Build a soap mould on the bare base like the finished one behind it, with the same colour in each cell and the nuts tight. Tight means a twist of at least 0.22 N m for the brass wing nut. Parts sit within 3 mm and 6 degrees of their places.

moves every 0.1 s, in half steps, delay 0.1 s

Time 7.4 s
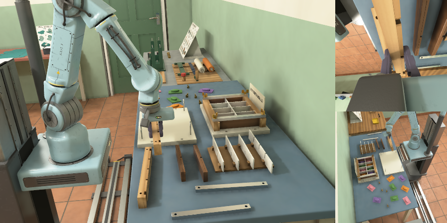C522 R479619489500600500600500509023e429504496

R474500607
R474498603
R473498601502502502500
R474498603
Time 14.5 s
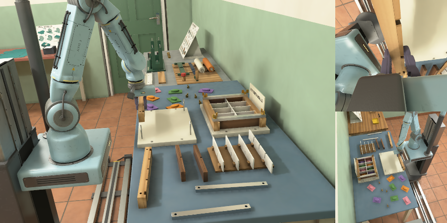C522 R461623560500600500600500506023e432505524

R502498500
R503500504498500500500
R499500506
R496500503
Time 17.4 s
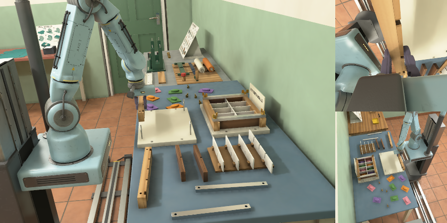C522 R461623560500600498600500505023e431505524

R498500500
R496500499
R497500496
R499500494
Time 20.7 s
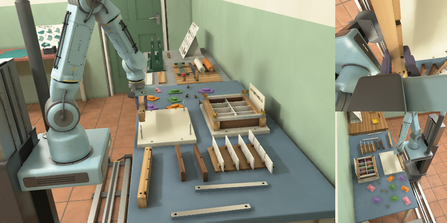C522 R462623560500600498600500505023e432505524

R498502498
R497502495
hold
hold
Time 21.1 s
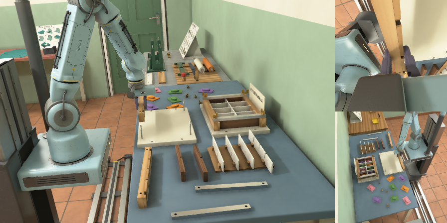C522 R461623560500600498600500505023e432505524

hold
R498498500
R494498501
R494498501498498500500
R495498497
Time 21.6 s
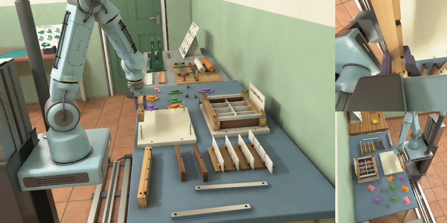C522 R460623560500600498600500505023e431505524

R499498494
R503500493
R507500495
R507500496
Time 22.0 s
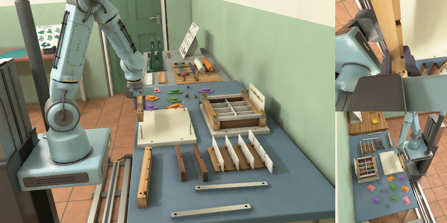C522 R460623559500600497600500506023e431505524

R508500500
R507500503
R505500505
R504498507
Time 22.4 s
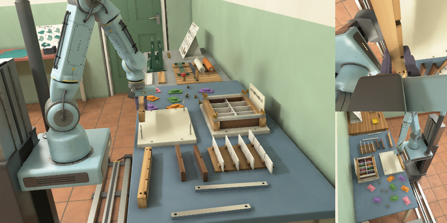C522 R462623559500600497600500506023e432505524

R500498508
R497500507
R495500505
R493500504
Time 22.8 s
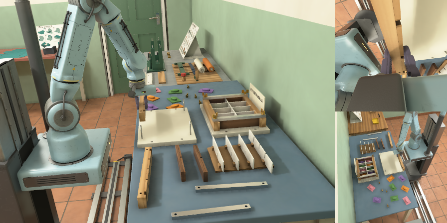C522 R462623560500600497600500506023e432505525

R492500500
R495500497
R501502494
R505502493
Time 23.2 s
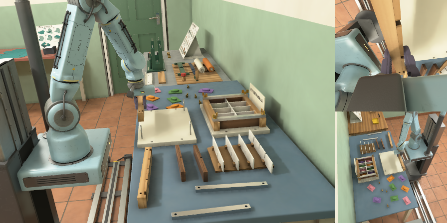C522 R460623560500600497600500506023e431505525

hold
hold
hold
R500508500
R498520500
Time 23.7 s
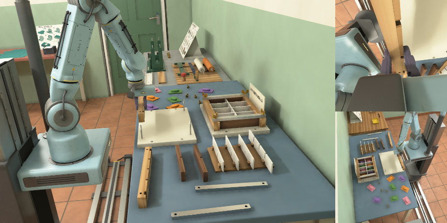C522 R461623560500600498600500506023e432505524

R498530498496500501500
R500538498
R502540500
R500538502
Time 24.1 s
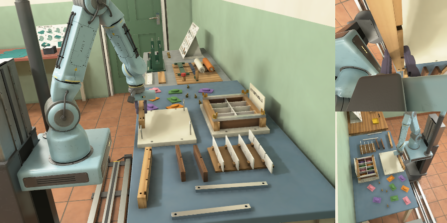C522 R461629559500600498600501506024e436508527

R500536500
R500538500
R500540500
R502500502
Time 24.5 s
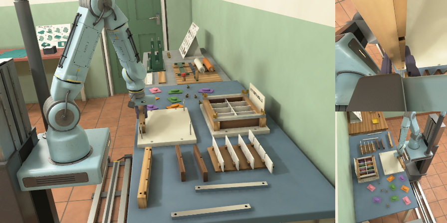C522 R461634559500600496600500506023e440510531

hold
R500500500500500500500
hold
hold
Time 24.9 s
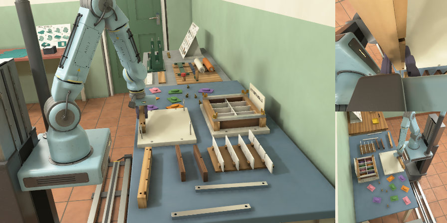C522 R461634560500600497600500506023e440510531

R500480500
R500454500
R500430500
R500416502
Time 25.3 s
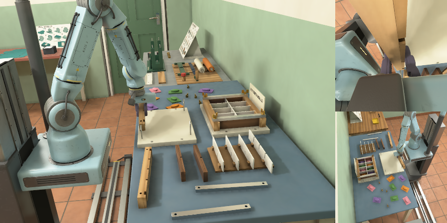C522 R461629559500600496600500506023e436508528

R500416502
R504426501
R521458504504500501500
R536494509506500501500
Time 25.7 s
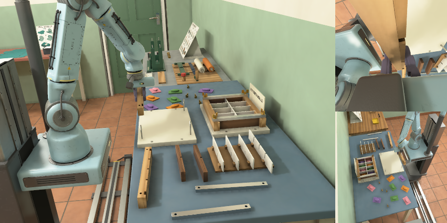C522 R461612560500600496600500506023e423502520

R536532507504500501500
R519554504
R506558501502500500500
R502550500
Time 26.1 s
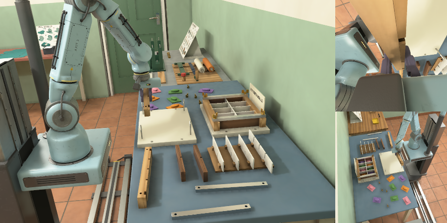C522 R468617561499600499600501506023e431505522

R500534500
R500516502
R500508500
R500508500
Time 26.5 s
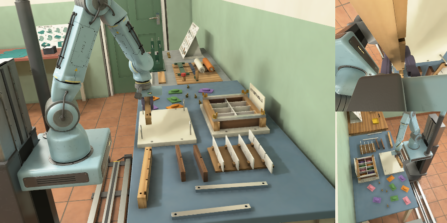C522 R468625561499600499600501506023e437507525

R500510500
R500514500
R500518500
R500518500
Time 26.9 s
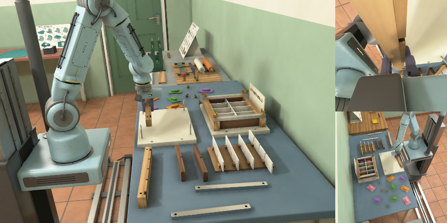C522 R468627561499600500600501506023e439509526

R500518500
R500518500
R500518500
R500518500
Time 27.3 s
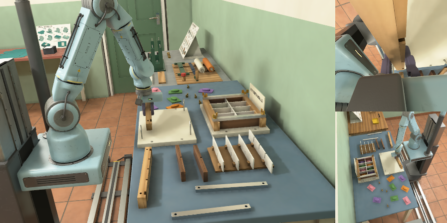C522 R468632561499600500600501506023e443511529

R500518500
R500518500502500500500
R500522500
R500522500
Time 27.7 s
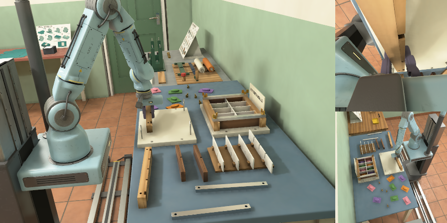C522 R468635561500600499600500506023e444512531

R498522500
R500520500
R500514500
R500510500
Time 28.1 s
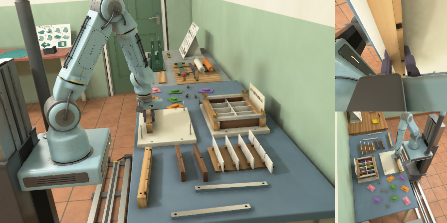C522 R468640561500600499600500506023e447515534

hold
R500504500
R498490500
R498474500
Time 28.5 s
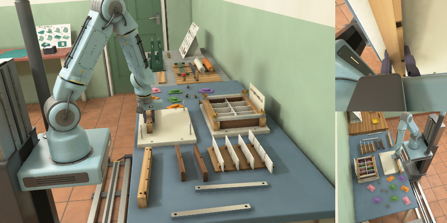C522 R468640561500600499600500506023e447515534

R500466498
R500470500
R500482500
hold
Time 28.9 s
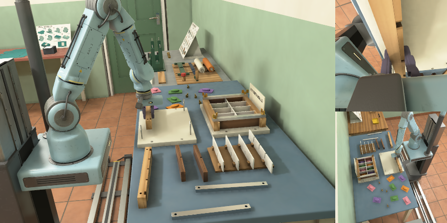C522 R468634561500600500600500506023e444512530

hold
hold
R498482490
R497462474500500500500
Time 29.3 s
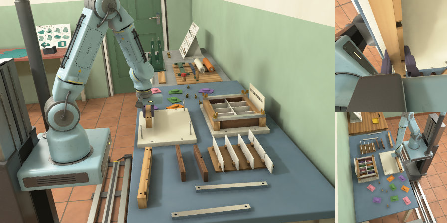C522 R468633561500600500600501506023e443511529

R494446450
R493444436498500500500
R493462442
R495484456498500500500
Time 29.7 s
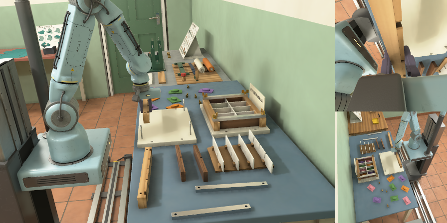C522 R467622550500600499600500506023e434505519

R500496478
R500500492
R500504498
R500506500
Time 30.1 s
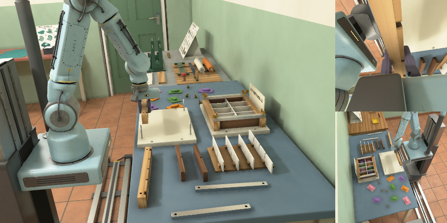C522 R466622545500600498600500506023e430504516

R500504502
hold
hold
R496498513
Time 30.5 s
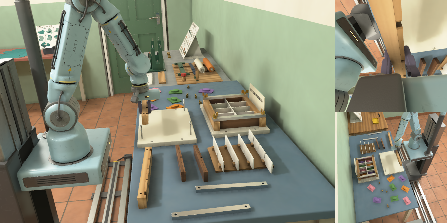C522 R466622545500600498600501506023e431504517

R491498528
R485500548
R481500559
R480500555502500500500
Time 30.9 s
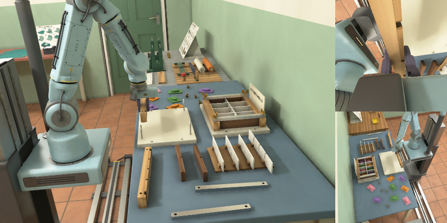C522 R464622553500600498600500506023e431504519

R484502544
R491508526
R496512511
R498512502
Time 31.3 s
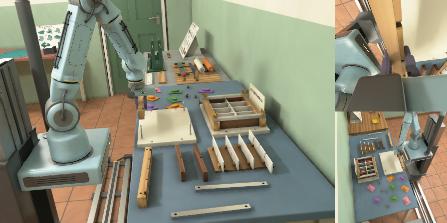C522 R461624561500600498600500506023e432506524

R500510500
R500506500
hold
hold
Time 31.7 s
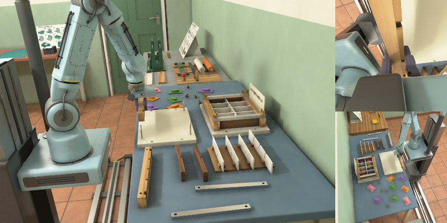C522 R461625561500600500600500506023e434506525

hold
R499500496
R499498496
R502498498
R504500499
R504500501
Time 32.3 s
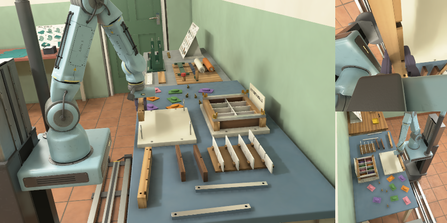C522 R461625561500600499600500506023e434506525

R503500504
R499500506
R497500505
R496500501
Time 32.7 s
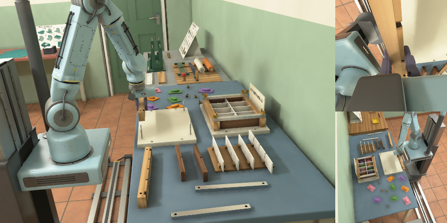C522 R461625561500600499600500506023e434506525

R495500497
R497500495
R499500494
R502502498498500500500
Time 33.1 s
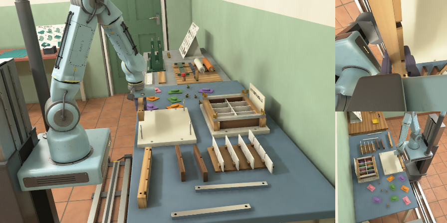C522 R461625561500600499600500506023e434506525

R502504502
R503504504
hold
hold
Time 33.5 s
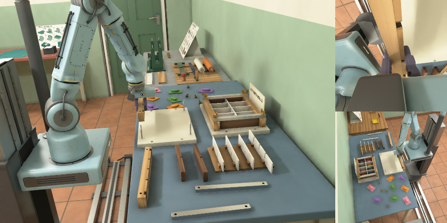C522 R461626561500600500600500506023e434506525

hold
R502500498
R503498495
R505498497
R504500501
